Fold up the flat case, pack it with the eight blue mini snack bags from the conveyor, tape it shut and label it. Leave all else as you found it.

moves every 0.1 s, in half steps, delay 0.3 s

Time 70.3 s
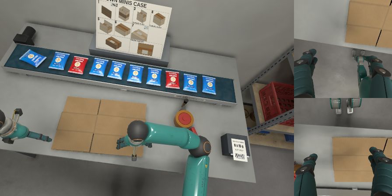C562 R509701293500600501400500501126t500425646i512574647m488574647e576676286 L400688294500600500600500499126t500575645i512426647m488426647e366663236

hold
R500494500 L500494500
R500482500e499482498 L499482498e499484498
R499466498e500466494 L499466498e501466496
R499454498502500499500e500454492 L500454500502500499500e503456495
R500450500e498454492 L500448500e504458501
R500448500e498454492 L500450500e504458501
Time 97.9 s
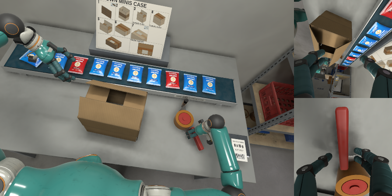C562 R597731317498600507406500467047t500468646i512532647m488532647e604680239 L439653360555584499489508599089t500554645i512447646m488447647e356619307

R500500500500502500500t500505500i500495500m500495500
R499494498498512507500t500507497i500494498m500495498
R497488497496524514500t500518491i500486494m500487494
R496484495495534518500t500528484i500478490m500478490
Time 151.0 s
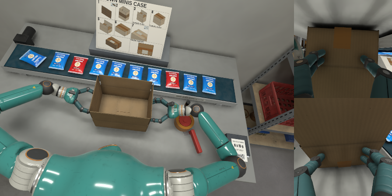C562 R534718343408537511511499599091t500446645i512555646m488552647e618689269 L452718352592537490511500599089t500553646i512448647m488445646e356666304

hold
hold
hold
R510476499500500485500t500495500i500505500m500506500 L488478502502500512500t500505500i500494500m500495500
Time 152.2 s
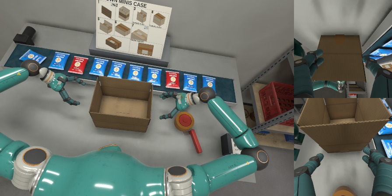C562 R545696341438578506510500599099t500441646i512558647m488558647e622660274 L434702359565575493514497599099t500559646i512442647m488442647e355646301

R477432534493520445500 L424482564513512555500
R459438563495536458500e404448616 L417484570514512558500e531488545
R445462586498552482500e419446582 L414488573517512560500
R441486598504562505500e438470555 L412492574516514558500
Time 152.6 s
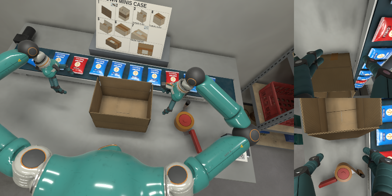C562 R544679345483598503518500598099t500441646i512558647m488558647e609649301 L415697374527596498524496597099t500559646i512442647m488442647e361644311

R441506605509564516500e445498547 L413500571516518552500
R441522605514562517500 L413510571515520548500
R441540600515562514500 L410520574516520543500
R443558593516558512500 L410528574515520541500
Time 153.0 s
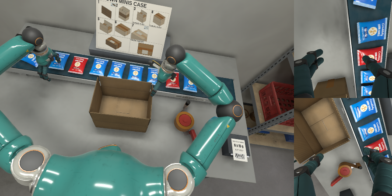C562 R533675362490599508552499585099t500441646i512558647m488558647e596642313 L397695388491599507533496594099t500559646i512442647m488442647e366642317

R448570588518554509500 L412530572515522539500
R449578585519552509500 L409530571515522539500
R452578580519550507500 L413530569514522538500
R454572575516546505500 L419528563511520536500
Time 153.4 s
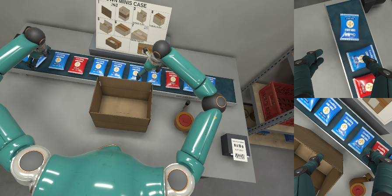C562 R520686386489596525587496550099t500441646i512558647m488558647e581648324 L374698406460588523549499587099t500559646i512442647m488442647e371645322

R464558558514536504500 L440524548509516529500
R477540539510524505500 L460518532506512519500
R490522520 L480510517
R497508505503502501500
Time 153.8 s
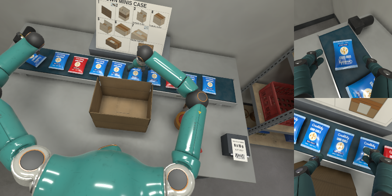C562 R511700402497592538598495518099t500441646i512558647m488558647e568655330 L356702419443574536559506580099t500559646i512442647m488442647e373650325

hold
hold
hold
L500502500
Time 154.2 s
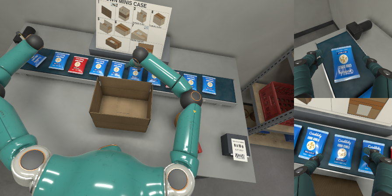C562 R510702404498591541599496514099t500441646i512558647m488558647e566657331 L354703421441571539561507579099t500559646i512442647m488442647e374651326

L500504500
hold
L501502502
hold
hold
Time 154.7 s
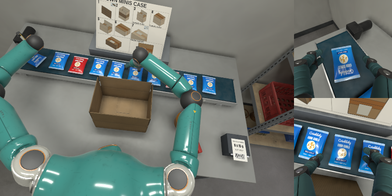C562 R510703404498591541599496514099t500441646i512558647m488558647e566657331 L354704421441571539561507579099t500559646i512442647m488442647e374651326

hold
L498520501
L496540501
L495554504500502500500
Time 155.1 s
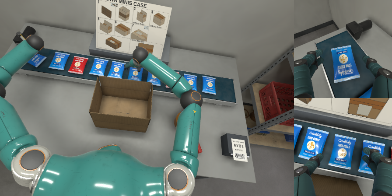C562 R510703404498591541599496514099t500441646i512558647m488558647e566657331 L354704422441571539561507579099t500559646i512442647m488442647e374652326

L493556504
L492550502
L497538503
L497520503
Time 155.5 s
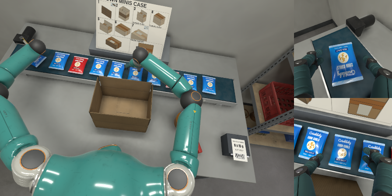C562 R510703404498591541599496514099t500441646i512558647m488558647e566657331 L353714422442571539562508578099t500559646i512442647m488442647e375656327

L500508500
hold
hold
hold
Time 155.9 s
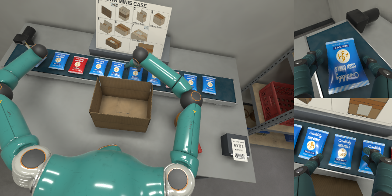C562 R510703404498591541599496514099t500441646i512558647m488558647e566657331 L352720423442571540562507578099t500559646i512442647m488442647e376659328

hold
hold
L500498500
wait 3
Lt500491500i500507500m500508500
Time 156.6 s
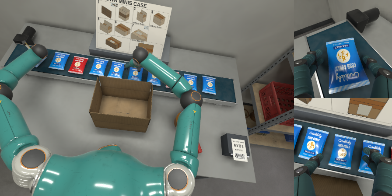C562 R510703404498591541599496514099t500441646i512558647m488558647e566657331 L352719422442571540562507578099t500559646i512442647m488442647e376659328

Lt500487500i500511500m500512500
Li500511500m500512500
Li500511500m500512500
Lt500497500i500511500m500511500
Lt500496500i500504500m500505500
Lt500494500i500505500m500505500
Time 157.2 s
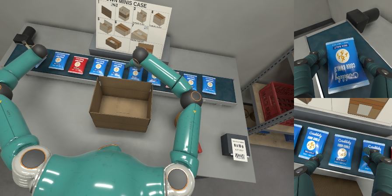C562 R510703404498591541599496514099t500441646i512558647m488558647e566657331 L352719422442571540562507578079t500548646i512451647m488452647e376659328

Lt500502500i500501500m500501500
Lt500499499i500506499m500506499
Lt500495499i500508499m500509499
L500486500t500491499i500509499m500510499e497488499
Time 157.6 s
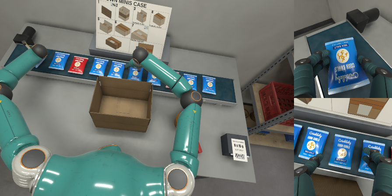C562 R510703404498591541599496514099t500441646i512558647m488558647e566657331 L352719422442571540562507578065t500543646i512460647m488461647e376659328

L500460500t500491499i500508499m500509499e494474495
L514436491497506499500t500493499i500507499m500508499e486458488
L538420475494512495500t500495500i500504500m500506500e473450475
L565426459489518491500t500497500
